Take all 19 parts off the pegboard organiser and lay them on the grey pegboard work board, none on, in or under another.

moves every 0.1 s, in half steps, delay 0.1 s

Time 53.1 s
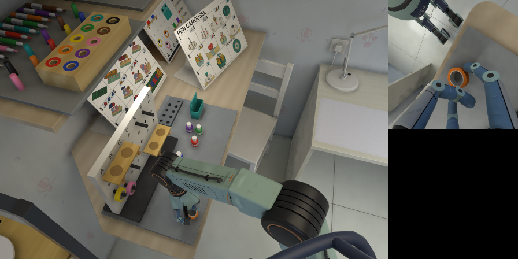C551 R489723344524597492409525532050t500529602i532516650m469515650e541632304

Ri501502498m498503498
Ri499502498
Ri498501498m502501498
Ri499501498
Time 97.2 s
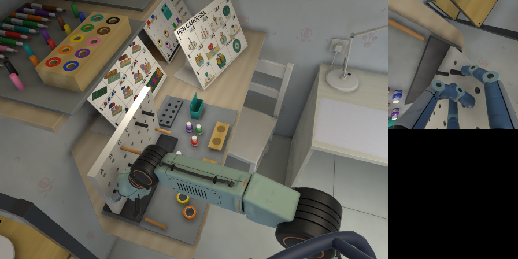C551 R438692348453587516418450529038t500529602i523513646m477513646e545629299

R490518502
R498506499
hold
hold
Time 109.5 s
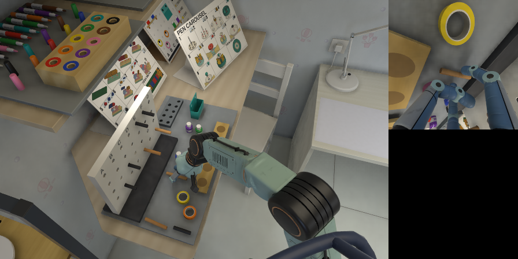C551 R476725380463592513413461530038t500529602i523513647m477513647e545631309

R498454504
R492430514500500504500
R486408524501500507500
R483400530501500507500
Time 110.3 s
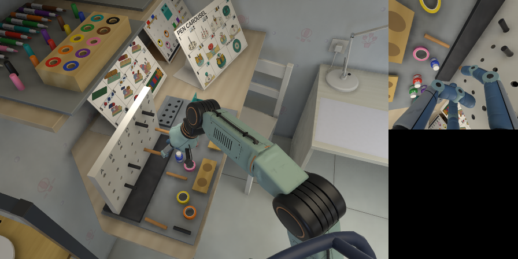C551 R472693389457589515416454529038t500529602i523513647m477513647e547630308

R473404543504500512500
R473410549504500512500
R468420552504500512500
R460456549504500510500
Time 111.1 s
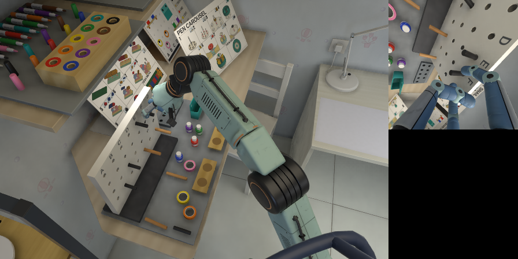C551 R458668407446582519422443527038t500529602i523513647m477513647e538641326

hold
R500500500
hold
hold
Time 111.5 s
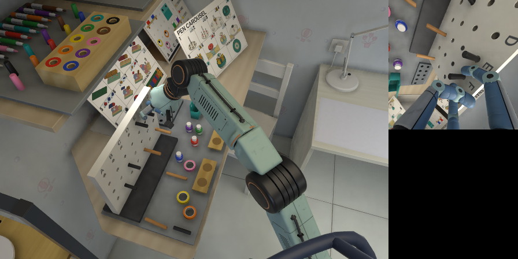C551 R457670408446582519423443527038t500529602i523513647m477513647e537642326

hold
Ri494497501m506497501
Ri493496501m507496501
Ri492496500m508496500
Ri491495498m510495498
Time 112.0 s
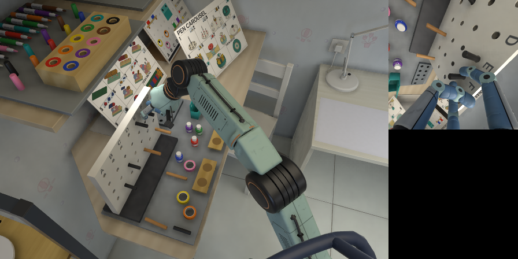C551 R456670408446582519423443527031t500529603i518510648m482510648e537642326

Ri490494497m510494497
Ri490494497m510494497
Ri490494496m510494496
Ri489495495m511495495
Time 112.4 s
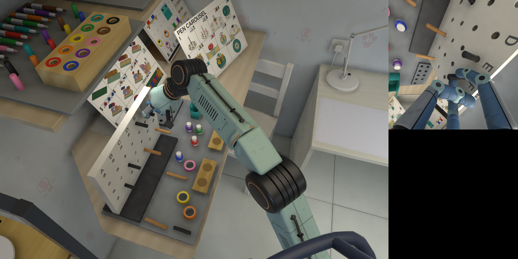C551 R456670408446582519423442527021t500529602i513506647m489505647e537642326

Ri489496495
hold
Rt500499499m510497496
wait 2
R500498500
R502494501
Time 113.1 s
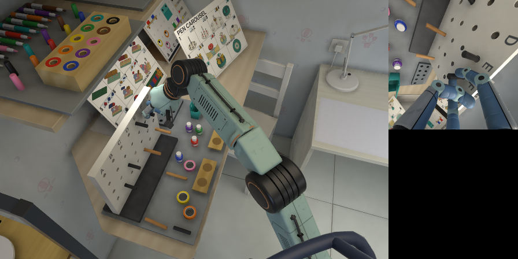C551 R456670408446582519423442527019t500528602i513505647m490504647e537642326

R515496495
R531498489
R548498483
R562498482
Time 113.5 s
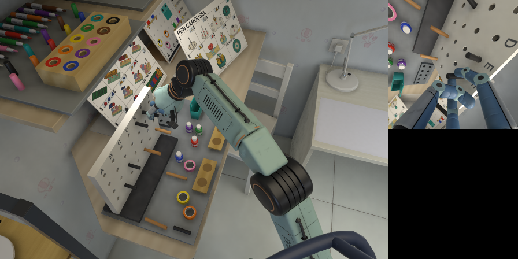C551 R461669406446582519423442527018t500528601i512504647m490503647e539640324

R572500478
R579502476
R586508481
R587518495
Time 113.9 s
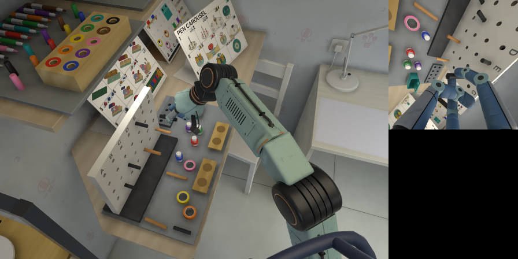C551 R477670401445581519423442526018t500528601i512504647m490503647e548632313

R582534517499500497500
R577548534498500495500
R566558549498500495500
R557564561498500495500
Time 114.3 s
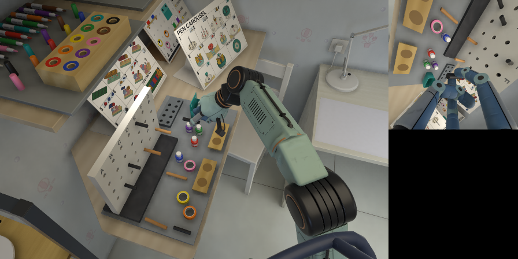C551 R495678405447582519422443527018t500528602i512504647m490503647e552629309

R546566567499502493500
R537568572499502493500
R530568575498500495500
R524570579500500496500
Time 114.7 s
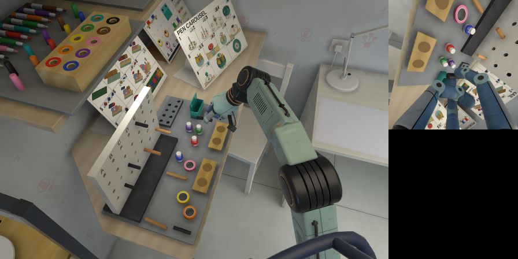C551 R505693420450585517420447528018t500528601i512504647m490503647e552634322

R512568581500500494500
R506566580
R502568583500502496500
R500566578500502496500
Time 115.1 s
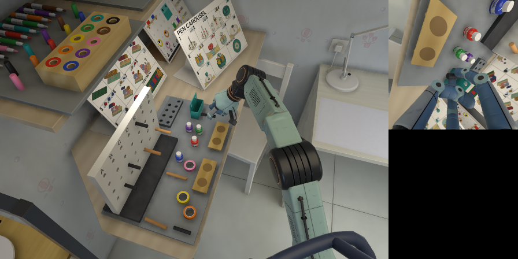C551 R508708438453587516418451528018t500528602i512504647m490503647e551646340

R499566554
R500564532501500498500
R499548513
R498534504
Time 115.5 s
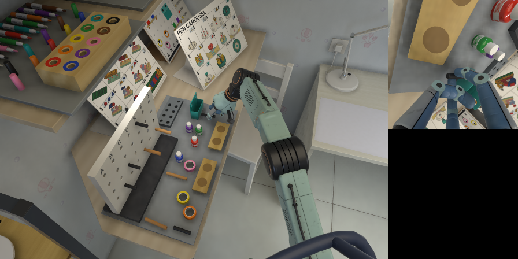C551 R509722448455588515417453529018t500528602i512504647m490503647e551659353

R498516499
hold
hold
Ri506504500m494504500
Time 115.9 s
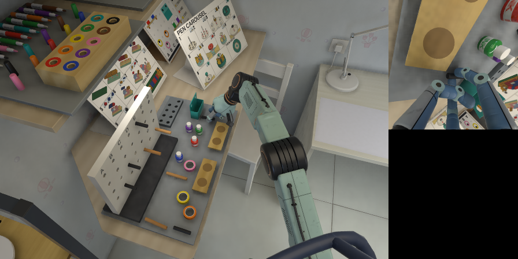C551 R508725448455588516417453529018t500528601i512504647m490503647e550660354

Rt500501501
Rt500501500i506504499m494504499
Rt500500498i506504499m494504499
Rt500499497i507506500m493505500
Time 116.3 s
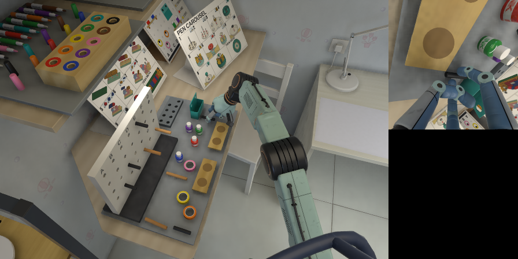C551 R508725448455588516417453529027t500528602i518507646m484506646e550659354

Ri505505501m493506501
hold
hold
Rt500500501i500501500
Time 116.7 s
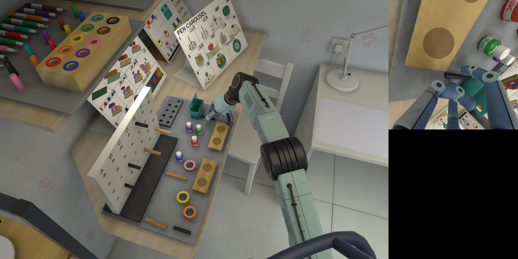C551 R508725448455588516417453529037t500527599i523512647m477512647e550659354

Rm500501500
Rt500501502
Rt500501502
R500498500t500501502
R500480500
R497458497
R482438480
R466428462
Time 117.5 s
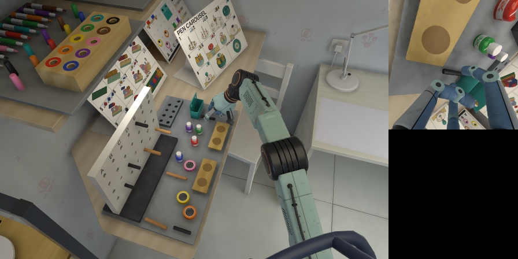C551 R508720448455588516417453529038t500529602i523513647m477513647e550658353

R456422449
R453426446499500502500
R451426447
R449426444
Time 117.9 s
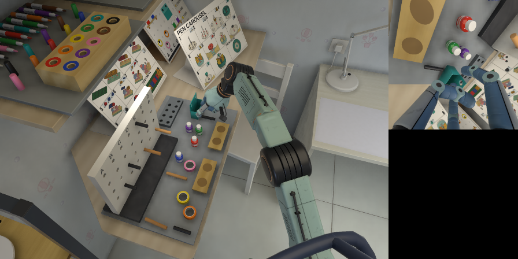C551 R499704438455588516417452529038t500529602i523513647m477513647e548650344

R448428444
R448432444501500503500
R447432441
R445434438
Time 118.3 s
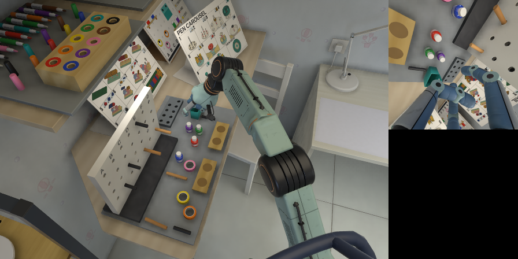C551 R487688426454587517418451529038t500529602i523513647m477513647e545644335

R444438438
R442442435
R441446434
R439448433499498502500
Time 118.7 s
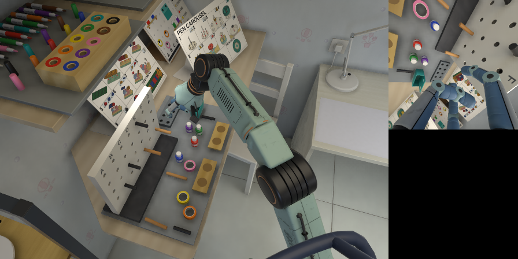C551 R475674412454587517418451529038t500529602i523513647m477513647e542640327

R437450433
R440460436499500502500
R444490457
R452522480
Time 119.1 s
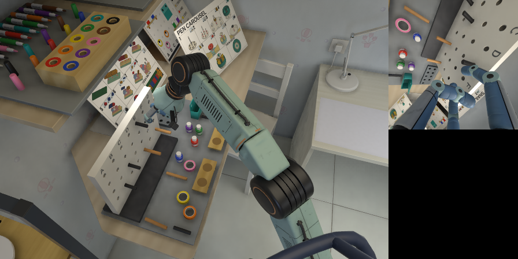C551 R461664398453587517418450529038t500529602i523513647m477513647e538639322

R465534496
R478532502
R490518502
hold
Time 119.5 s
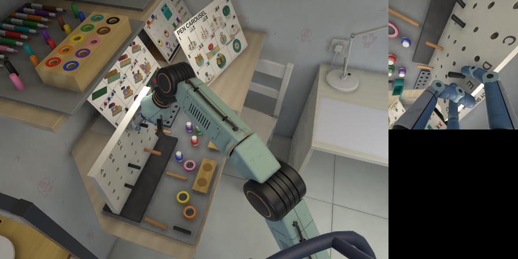C551 R453669396453587517418450529038t500529602i523513647m477513647e535640322

hold
hold
Ri493496501m507496501
hold
Ri492496500m507496500
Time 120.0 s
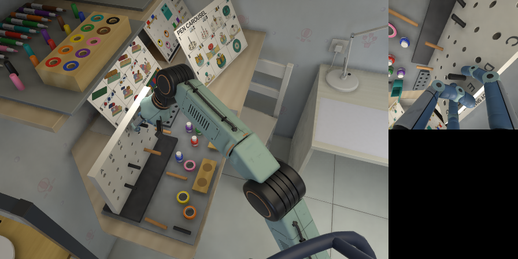C551 R452670396453587517418450529037t500529602i522513647m478513647e535640322

Ri490495498m509495498
Ri490494497m510494497
Ri490494497m510494497
Ri489494495m510494496
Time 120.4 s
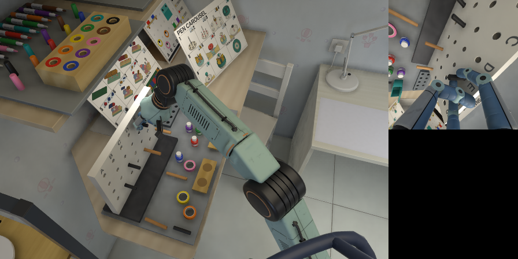C551 R452670396453587517418450528022t500529602i513507647m488507646e535640322

Ri488494494m511496496
Ri488495494
Ri488496494
Rt500499498
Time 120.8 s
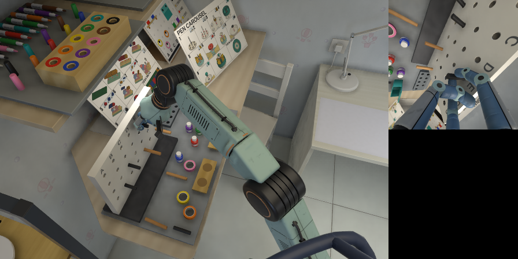C551 R452670396453586517418450528019t500529602i512505647m489504647e535640322

Rt500499497
hold
R499498502
R502494501
R515496495
R532498490
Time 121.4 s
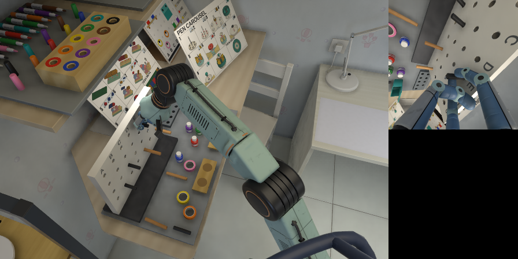C551 R452669396453587516418450529018t500528599i512504647m489503647e535641322

R549502481
R556512474
R547544465499500497500
R530578458499500493500
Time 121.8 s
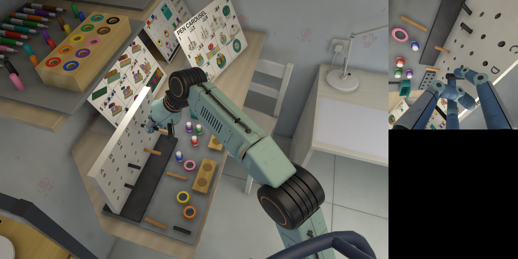C551 R462671392452586517419449528018t500528600i512503647m489503647e543634314

R518594456498500490500
R517598455497500492500
R514596456497500492500
R514596456497500492500
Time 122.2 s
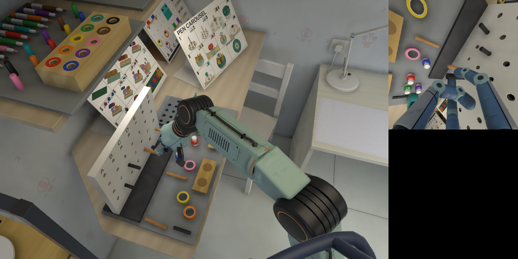C551 R467690382456589515416454529018t500528599i512503647m489503647e548629305

R514598456497500492500
R513594458499500493500
R509586469500500496500
R505574483499500497500
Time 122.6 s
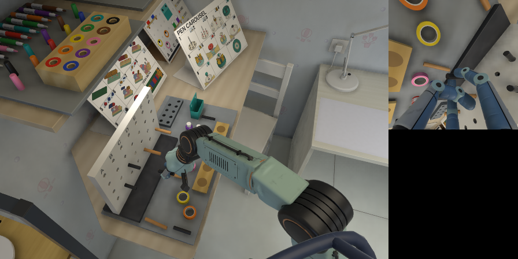C551 R470712373461591514414459530018t500528599i512503646m489503647e549628302

R503556493499500497500
R503538497
R501518498
hold
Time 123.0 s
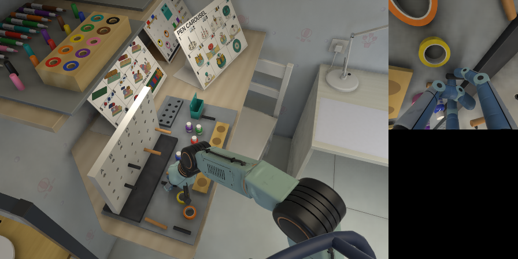C551 R471725370463592513413460530018t500528599i512503646m489503647e546630304

hold
hold
Rt500500501i506504500m494504500
hold
Ri506504499m494504499
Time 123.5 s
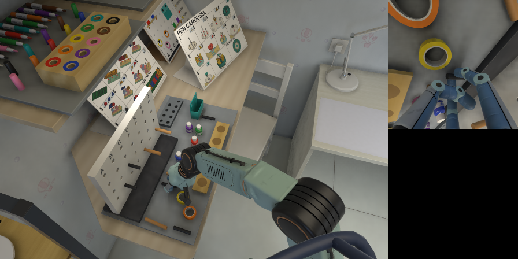C551 R470725370463592513413460530019t500528600i512504646m488503647e546630305

Rt500500502i506504499m494504499
Ri507505500m493505500
Rt500500499i506506501m494506501
Rt500500497
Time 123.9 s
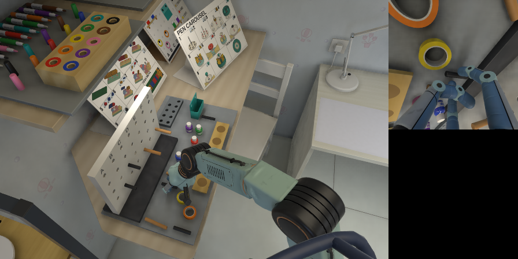C551 R470725370463592513413460530030t500528602i520509645m481508646e546630305

hold
Rt500500499i500501500
Rm500501500
Rt500500501
Rt500500502
R500496500
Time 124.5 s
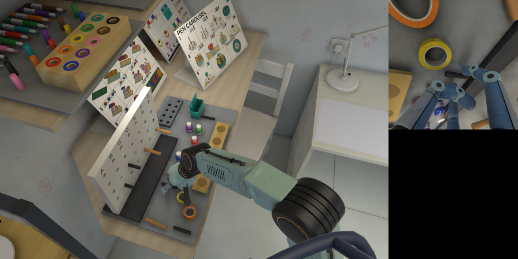C551 R470725370463592513413460530037t500528599i523513646m477513647e546630305

R499478502t500500502
R496456500t500500502
R478434500501500503500
R459418500501500507500
